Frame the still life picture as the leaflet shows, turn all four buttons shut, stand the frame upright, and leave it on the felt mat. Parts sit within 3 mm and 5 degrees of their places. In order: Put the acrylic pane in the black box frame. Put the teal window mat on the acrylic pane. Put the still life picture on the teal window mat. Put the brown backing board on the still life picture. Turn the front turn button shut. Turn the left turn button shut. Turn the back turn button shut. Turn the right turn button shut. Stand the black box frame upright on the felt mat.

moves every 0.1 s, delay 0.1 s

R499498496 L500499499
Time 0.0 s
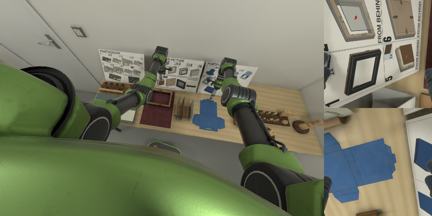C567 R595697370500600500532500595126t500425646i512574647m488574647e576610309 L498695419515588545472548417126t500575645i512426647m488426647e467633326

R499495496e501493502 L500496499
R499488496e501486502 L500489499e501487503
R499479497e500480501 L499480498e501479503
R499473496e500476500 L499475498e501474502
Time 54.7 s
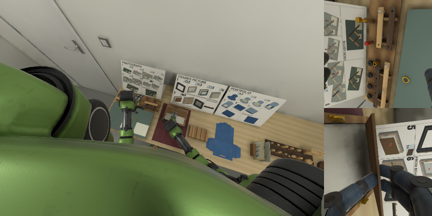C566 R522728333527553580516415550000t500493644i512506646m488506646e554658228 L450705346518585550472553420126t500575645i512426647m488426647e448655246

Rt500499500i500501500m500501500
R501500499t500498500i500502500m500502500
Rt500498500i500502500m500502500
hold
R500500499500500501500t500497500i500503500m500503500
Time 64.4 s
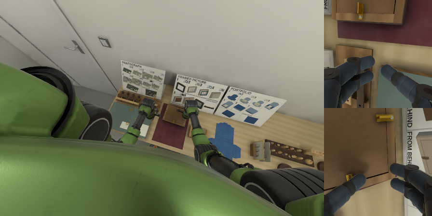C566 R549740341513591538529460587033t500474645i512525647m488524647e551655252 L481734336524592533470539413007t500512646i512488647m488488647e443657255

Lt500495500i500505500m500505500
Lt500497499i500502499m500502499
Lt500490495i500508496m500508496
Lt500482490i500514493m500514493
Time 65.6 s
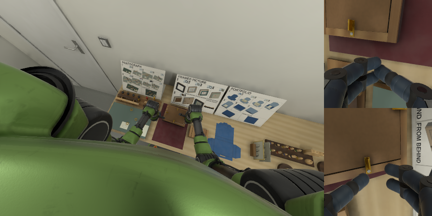C566 R551739329507592539529461587020t500480645i512517647m488518647e552657239 L489740334525592531470538412000t500504644i512495646m488495646e443657258

R506516458501498506500t500504501i500494500m500495500 L505523498
R502524472t500505500i500494500m500495500 L503522499
R500530485t500506500i500494500m500495500 L502519499
R497527495t500506500i500494500m500495500 L503513498t500499500
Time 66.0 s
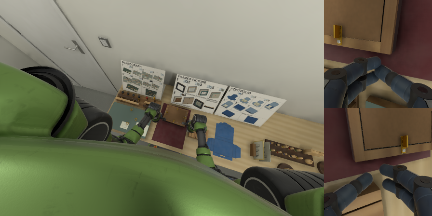C566 R553744314499592540530462587009t500485646i512510647m488512647e551657227 L491748334525592531470538412000t500504644i512495646m488495646e444657262

R495519500t500506500m500495500 L504507497i500501500m500501500
R494509501t500506500m500495500
R496503500t500504498i500497498m500497499 L502500498
Rt500510495i500492496m500492496
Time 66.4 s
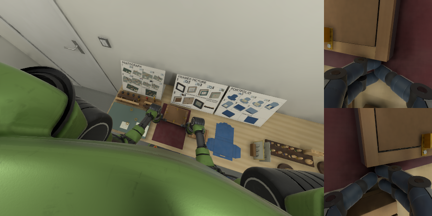C566 R552752313499592540530462588000t500492646i512504647m488507647e552658228 L492752333525592531470538412000t500504644i512495646m488495646e445658263

Rt500517491i500487493m500487494 Li500501499m500501499
Rt500519490i500485493m500485493 Lt500499500
Rt500511495i500491496m500492497
Rt500503499i500496499m500497499 L501499499
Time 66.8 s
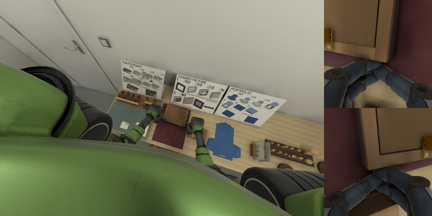C566 R551752313499592540530462588000t500497643i512502646m488502645e552658228 L492752333525592531470538412000t500504644i512495646m488496646e445658263

R498500500t500498501i500501500m500501501 L502499499
Rm500501500
R498499500t500499500m500501500 L502499499
R498499500
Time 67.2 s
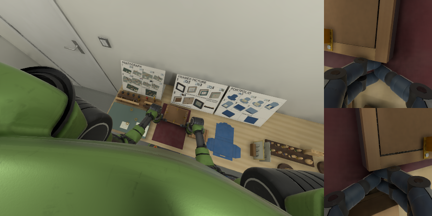C566 R551752313499592540530462588000t500495644i512503646m488504646e552658228 L493752333525592531470538412000t500504644i512495646m488495646e445658263

L502499499
R498498500 L502498499
R498496501m500499500 L502496499
R497491498 L501491496
R496485492i500499500 L500485490
R494478484500499501500t500501500 L497478482
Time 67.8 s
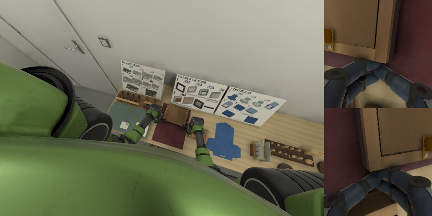C566 R551750312500592540530462588000t500495644i512503646m488504646e552658227 L493750332525592531471538412000t500504644i512495646m488495646e445658262

R492471477 L495472476
R491466476 L495467475
R493464481 L497464480
R497463494 L501463493
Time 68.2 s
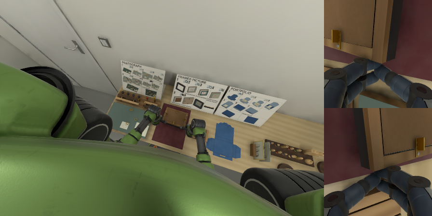C566 R549741306499592539530463588000t500495645i512503646m488504646e551657218 L491741325525592531471538412000t500504644i512495646m488495646e440657255

R502464511 L506463509
R507466526 L511466525
R511469538i500499499 L515469537
R513474545 L517473544i500501500
